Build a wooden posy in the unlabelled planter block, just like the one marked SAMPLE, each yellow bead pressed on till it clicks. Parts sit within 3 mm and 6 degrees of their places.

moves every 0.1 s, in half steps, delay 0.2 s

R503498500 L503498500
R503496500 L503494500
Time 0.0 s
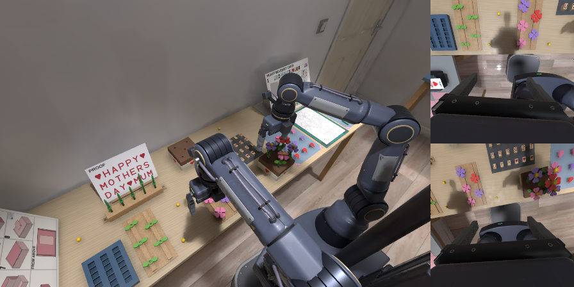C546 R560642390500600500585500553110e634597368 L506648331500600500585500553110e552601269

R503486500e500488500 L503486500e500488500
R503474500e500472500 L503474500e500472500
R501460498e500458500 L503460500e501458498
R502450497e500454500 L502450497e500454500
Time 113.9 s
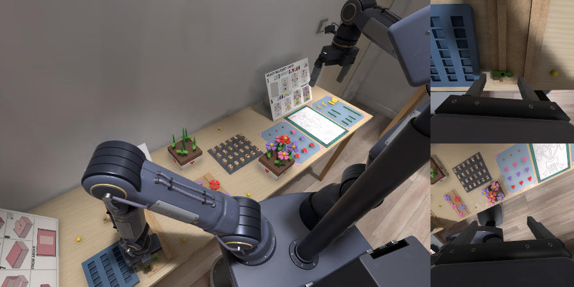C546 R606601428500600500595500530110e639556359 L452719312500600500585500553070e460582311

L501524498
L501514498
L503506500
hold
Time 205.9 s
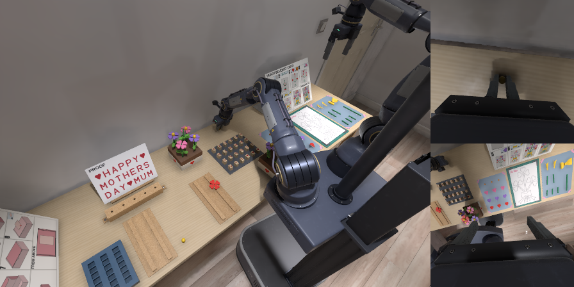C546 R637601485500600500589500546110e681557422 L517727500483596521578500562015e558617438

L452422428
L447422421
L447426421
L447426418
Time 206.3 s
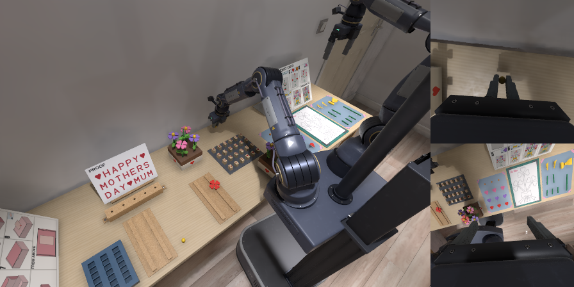C546 R637601485500600500589500546110e681557422 L509712489483596522578500562015e554603432

L447426418
L447426421
L446424420e481442440
L447426421e485448438
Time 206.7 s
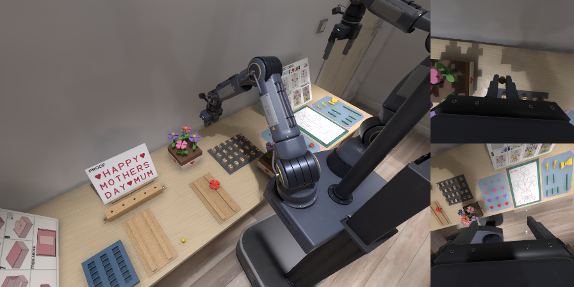C546 R637601485500600500589500546110e681557422 L498697473483596522578500562015e547587419

L449424420
L447424418
L446424420
L447428421
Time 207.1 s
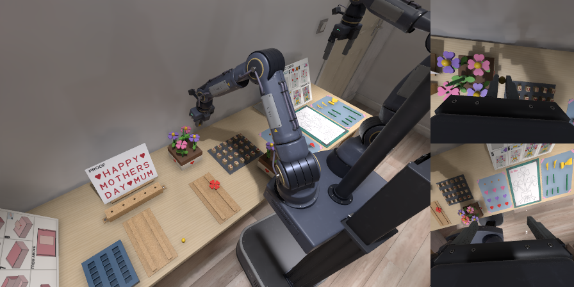C546 R636601485500600500589500546110e681556422 L487681457483596522578500562015e543576406

L444438416
L440458411
L447500421
L463548443
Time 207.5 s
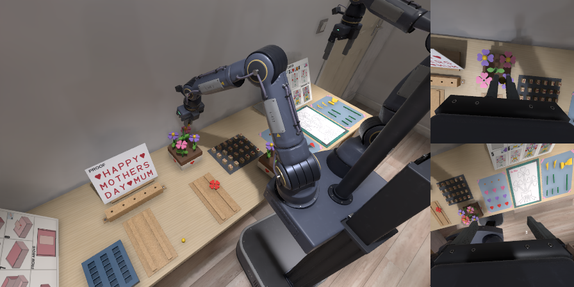C546 R636601485500600500589500546110e680556422 L476668440483596522578500562015e540568391

L482572471
L494564488
L501538496
L504518498
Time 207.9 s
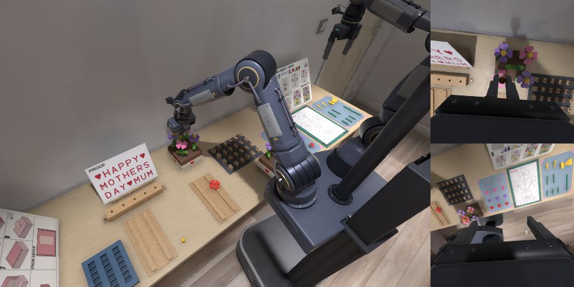C546 R636601485500600500589500546110e680556422 L469676431483596522578500562015e532570387

L503506500
hold
L501498498
hold
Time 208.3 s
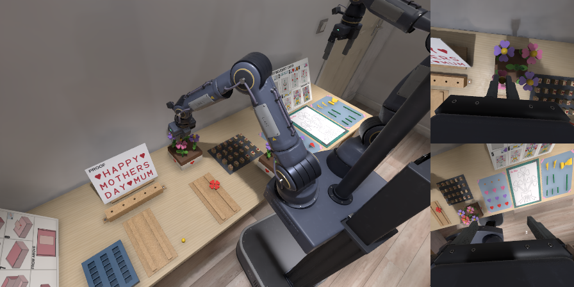C546 R636601485500600500589500546110e680556422 L469681430483596522578500562015e530573389

hold
hold
hold
L503498500
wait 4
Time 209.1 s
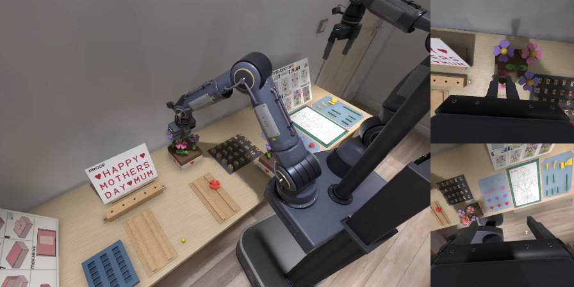C546 R636601485500600500589500546110e680556422 L469681430483596522578500562015e530573389

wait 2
L502500497
L504504495
L504508495
L504508495
L504508495
L505508494
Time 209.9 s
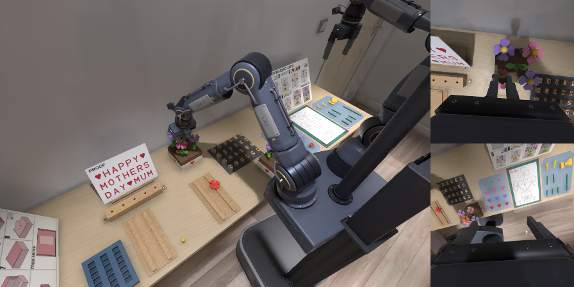C546 R636601485500600500589500546110e680556422 L470682430483596522578500562015e530573389

L504508495
L502508497
L501510498
L501510498
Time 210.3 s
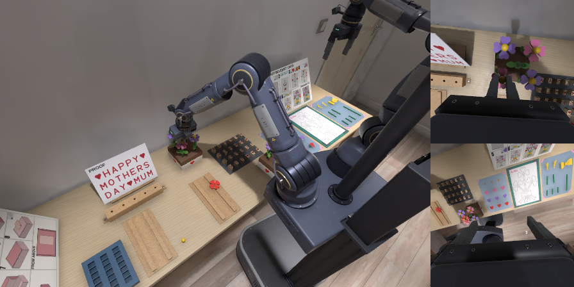C546 R636601485500600500589500546110e680556422 L470684429483596522578500562015e529573389

L501508498
L501508498
L501508498
L501508498
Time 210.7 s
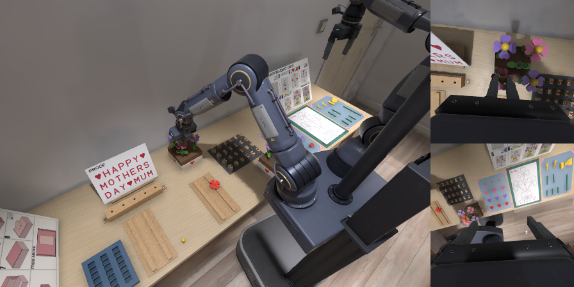C546 R636601485500600500589500546110e680556422 L470687429483596522578500562015e528574389

L501508498
L502508497
L502506497
L502502497
L502500497
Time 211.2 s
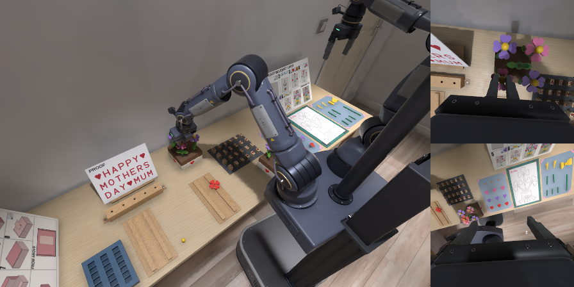C546 R637601485500600500589500546110e680556422 L470687429482596522578500562015e528575389

hold
L501500498
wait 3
L502500497500500500540
L502500497500500500540
L501500498500500500540
L501500498500500500540
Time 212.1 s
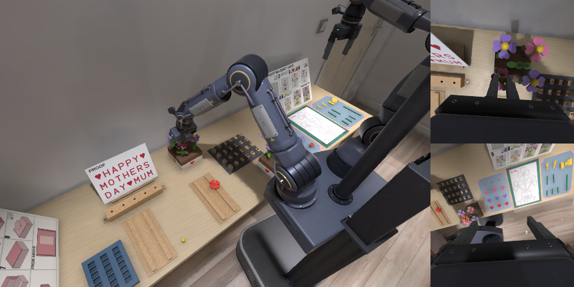C546 R636601485500600500589500546110e680556422 L470687429483596522578500562015e528575389

L501498498500500500533
hold
hold
hold
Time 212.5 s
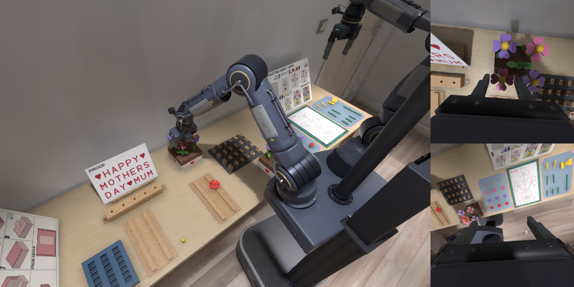C546 R636601485500600500589500546110e680556422 L470687429483596522578500562056e528575389

L502486497
L504466495498500499500
L525470481494500495500
L558500459489500491500e529480502
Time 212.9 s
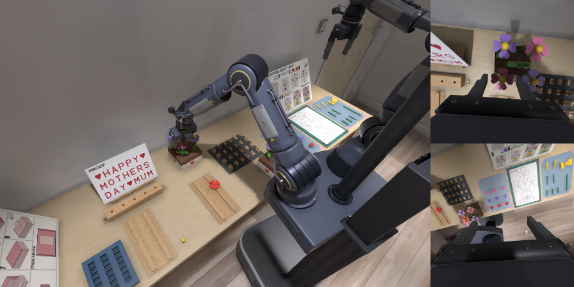C546 R636601485500600500589500546110e680556422 L470686429483596522578500562063e528574389

L581534441487500490500e523486503
L583552438489498491500e512492501
L581558439491498493500
L582562437491500493500
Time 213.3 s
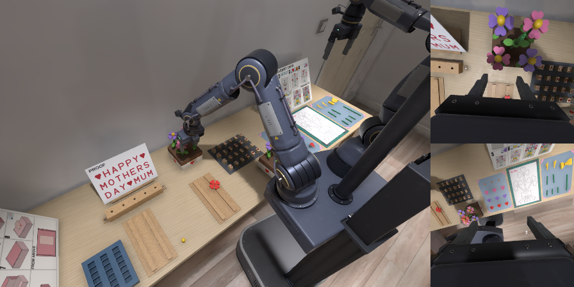C546 R636601485500600500589500546110e680556422 L482688420488598515578500562063e533570388

L582564440491500493500
L581564441491500493500
L576564445491500493500
L568562449491500493500
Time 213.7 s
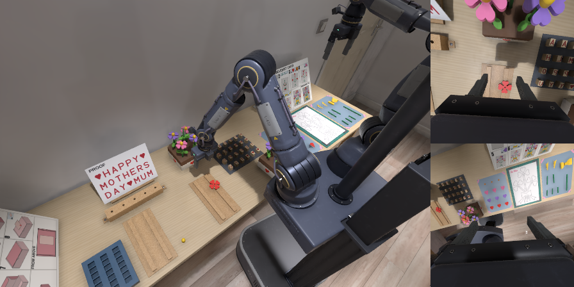C546 R636601485500600500589500546110e680556422 L498701408493599508578500563063e532571388

L552556459491500493500
L531544476493500492500
L513530490496500495500
L504516495
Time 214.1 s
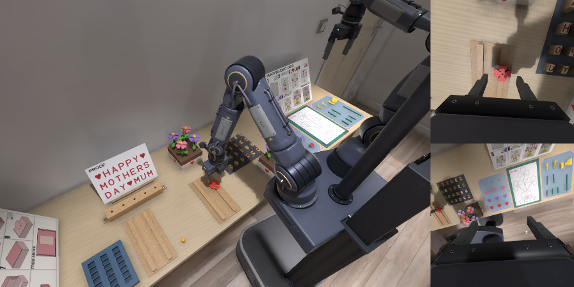C546 R636601485500600500589500546110e680556422 L511713399498600501578501563063e527577392

L501506498
hold
hold
hold
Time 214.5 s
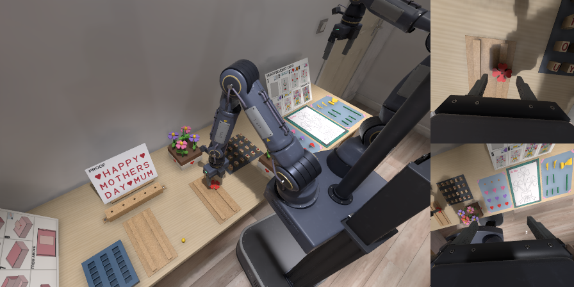C546 R636601485500600500589500546110e680556422 L511716398500600500578500563063e524580394

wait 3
L501512498
L502526497498500499500
L501536496
L500536497
L501530498
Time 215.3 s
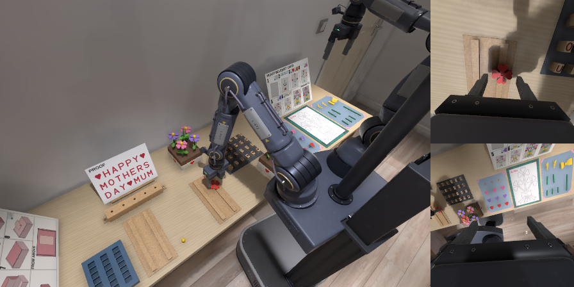C546 R636601485500600500589500546110e680556422 L511720398500600500578500563063e522583395

L501522498
L501512498
L501506498
hold
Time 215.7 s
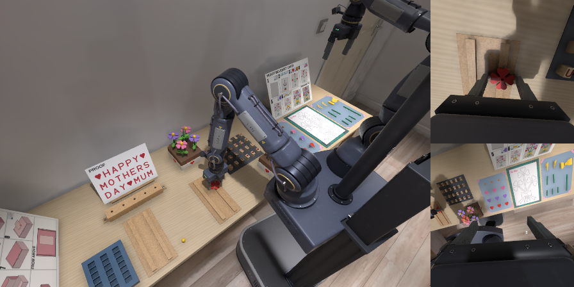C546 R636601485500600500589500546110e680556422 L511726398500600499578500563063e517589396

hold
hold
L501500498500500500484
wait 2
L500498500
hold
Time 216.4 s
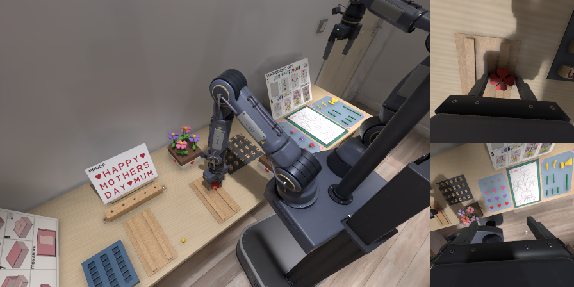C546 R636601485500600500589500546110e680556422 L511727398500600499578500563063e517590396

hold
L500486500
L498462503500500500494
L486436515
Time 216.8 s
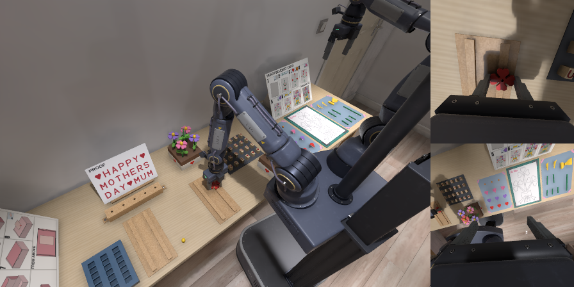C546 R636601485500600500589500546110e680556422 L511727398500600499578500563052e517590396

L473418532
L458410548
L449410556
L443410560499498502500
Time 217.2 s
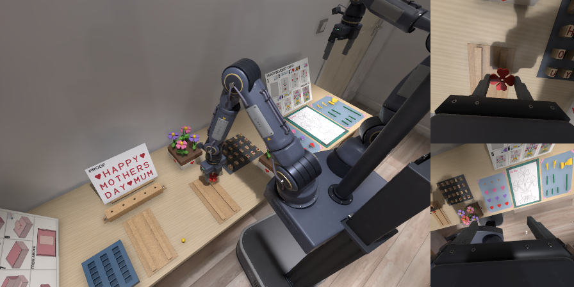C546 R636601485500600500589500546110e680556422 L507713402500600500578500563052e525580395

L443414560
L444414563502500501500e532484505
L442414561
L446416560
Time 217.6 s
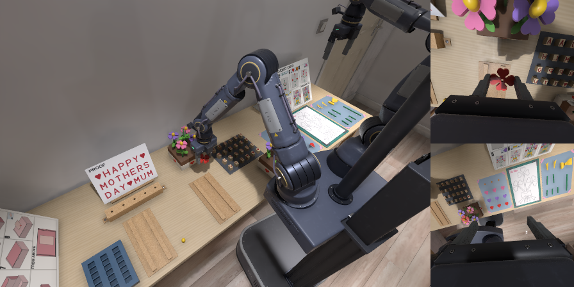C546 R636601485500600500589500546110e680556422 L496695415500600499577501564052e536572395

L443416560
L444416563
L444418563
L445422561
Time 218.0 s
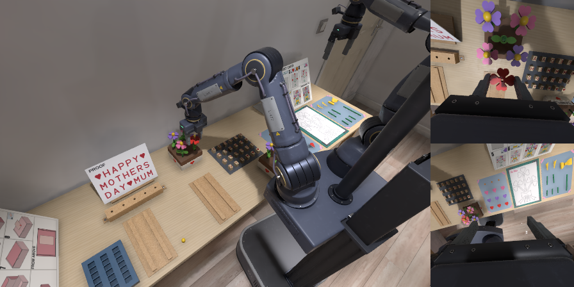C546 R636601485500600500589500546110e680556422 L484677428500600500577500563052e539571396

L445426558
L457450545
L471482531
L488506516
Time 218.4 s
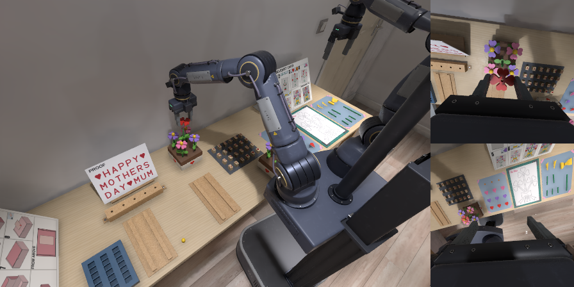C546 R636601485500600500589500546110e680556422 L473662440500600500577500563052e536575400

L496510505
hold
hold
L501498498500498500500
